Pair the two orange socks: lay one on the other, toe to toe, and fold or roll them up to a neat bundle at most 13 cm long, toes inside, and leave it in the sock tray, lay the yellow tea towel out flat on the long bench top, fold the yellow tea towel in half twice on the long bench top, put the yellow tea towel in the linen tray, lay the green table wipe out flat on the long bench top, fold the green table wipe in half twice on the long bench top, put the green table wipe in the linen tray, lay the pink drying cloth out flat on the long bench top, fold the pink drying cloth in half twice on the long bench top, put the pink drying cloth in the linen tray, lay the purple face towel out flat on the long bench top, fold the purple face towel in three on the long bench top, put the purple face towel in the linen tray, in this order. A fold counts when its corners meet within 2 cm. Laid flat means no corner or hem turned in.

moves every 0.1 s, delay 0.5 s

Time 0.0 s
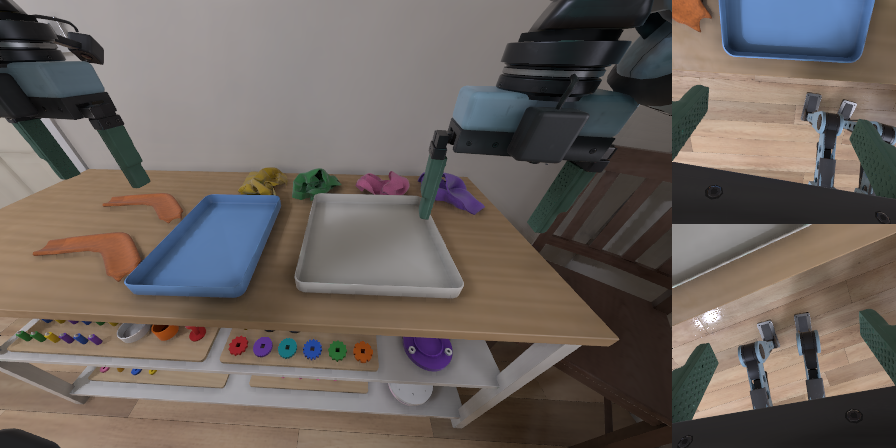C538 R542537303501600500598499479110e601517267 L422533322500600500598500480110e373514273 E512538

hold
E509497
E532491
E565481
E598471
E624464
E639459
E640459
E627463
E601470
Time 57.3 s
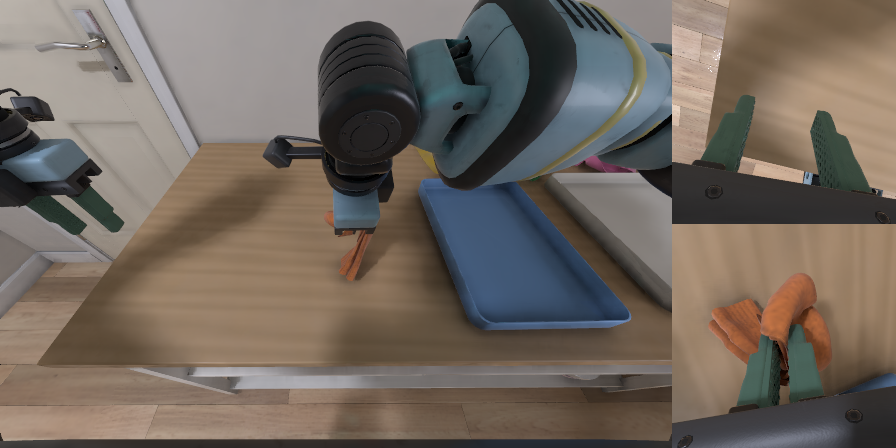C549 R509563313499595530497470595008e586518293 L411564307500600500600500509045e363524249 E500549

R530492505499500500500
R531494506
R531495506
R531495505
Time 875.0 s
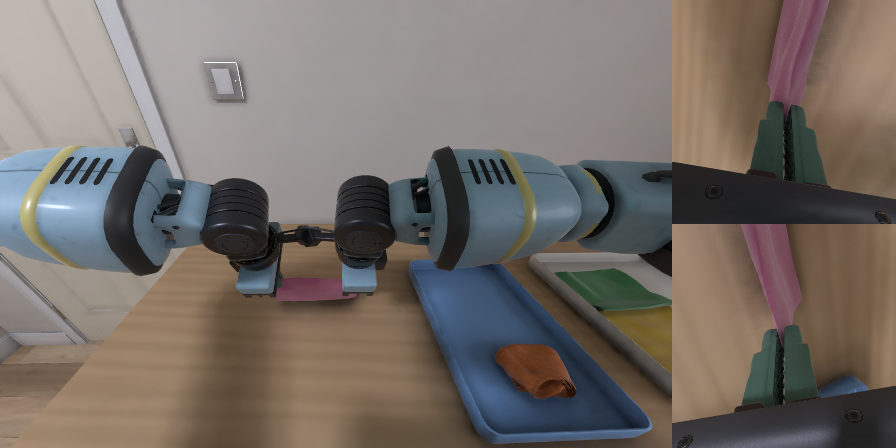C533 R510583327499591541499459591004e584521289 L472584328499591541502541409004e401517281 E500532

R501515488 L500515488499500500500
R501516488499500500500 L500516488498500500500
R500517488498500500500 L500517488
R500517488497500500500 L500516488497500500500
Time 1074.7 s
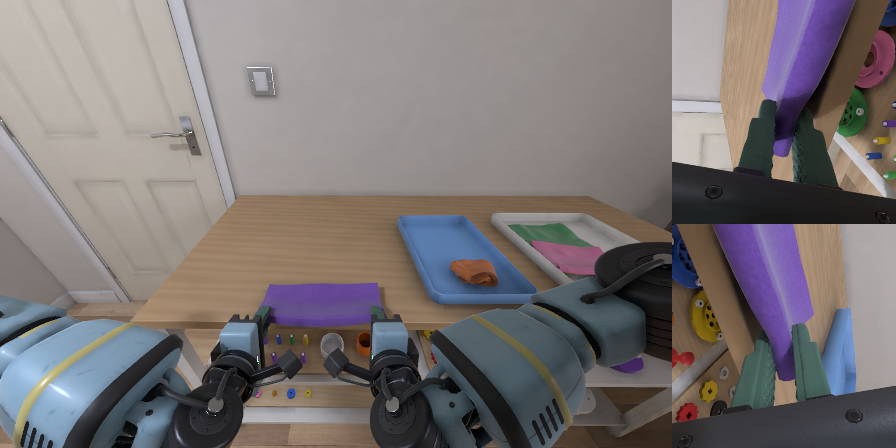C533 R522596324499534594500406534014e590545291 L466596325502534594501594466014e395545283 E500532

R500485509 L500485509
R500486509 L500486509
R500487509 L500487510
R500486510 L500486510
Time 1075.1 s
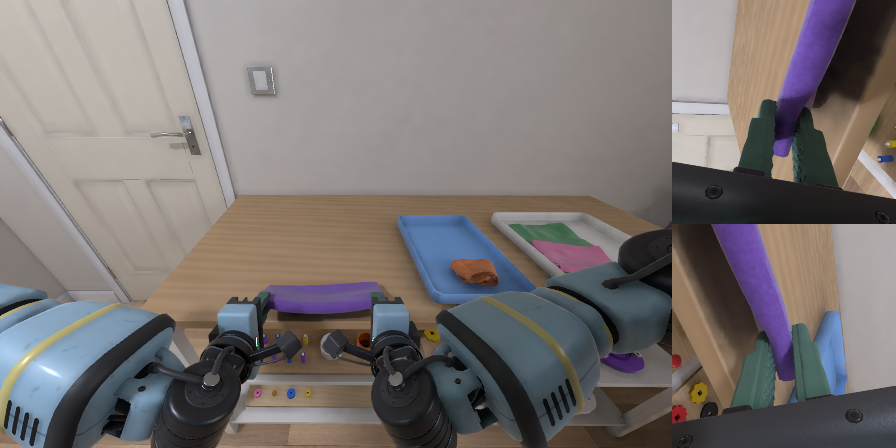C533 R522589328499534594500406534014e592541290 L466588329502534594501594466014e394539283 E500532

R500486510 L500486510
R499486510 L499486510
R500486510 L500486510
R501487509e502489498 L500486511e500489499
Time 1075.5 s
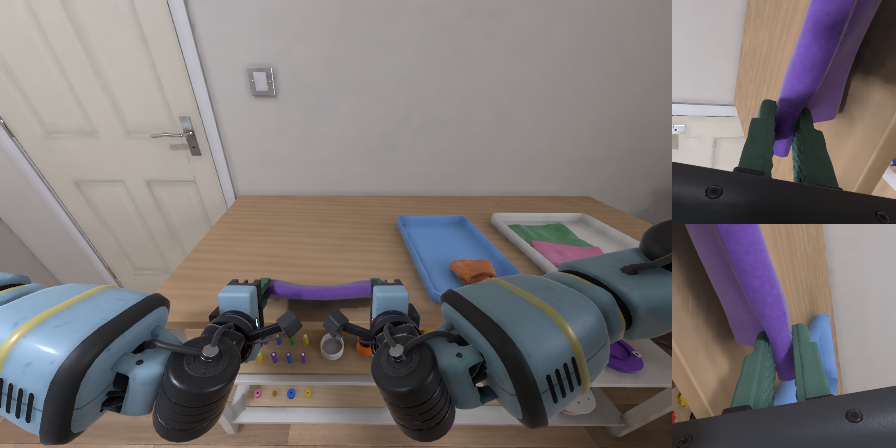C533 R522584331499534594500406534014e593537290 L466583332502534594501594466014e393536282 E500532

R501486510 L500486511
R500487511 L500487510
R500487511 L500487510
R501488511 L500487511
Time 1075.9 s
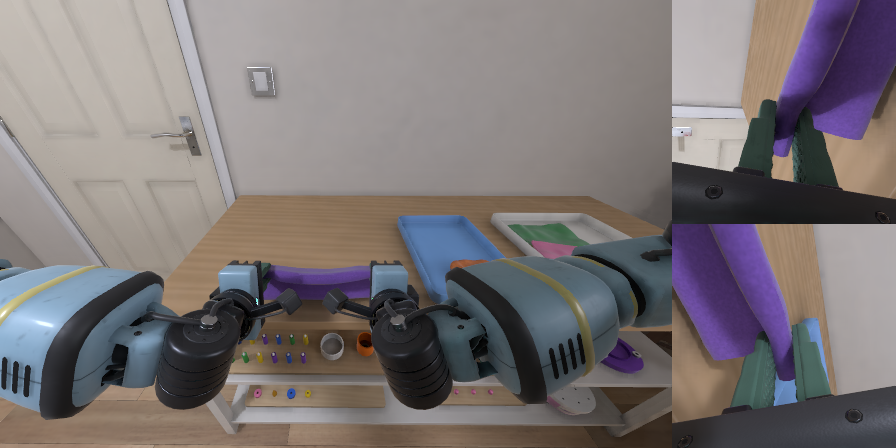C533 R522578336499534594500406534014e594533289 L466577337502534594501594466014e392532280 E500532

R501487511 L500487512
R501487510 L499488511
R500490508 L500491509
R499494506 L500494506
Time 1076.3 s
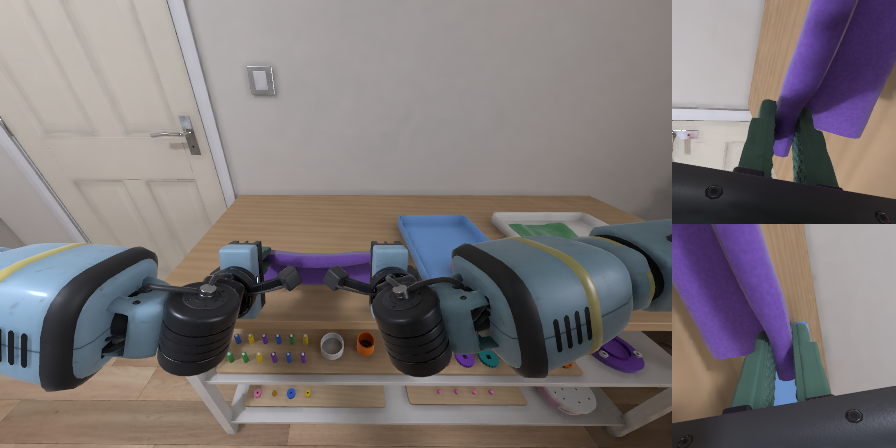C533 R522571340499534594500406534014e595529288 L466571341502534594501594466014e392528279 E500532

hold
R500499501
hold
hold
